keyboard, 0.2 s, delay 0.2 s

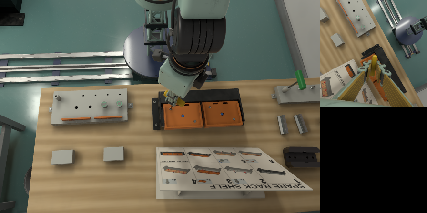R 88 672 263, 0 100 -1, 56 1 83, 17. Base. Camera 871, 6 94 32, 100 -6 0

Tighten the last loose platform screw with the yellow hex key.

> e9 x17
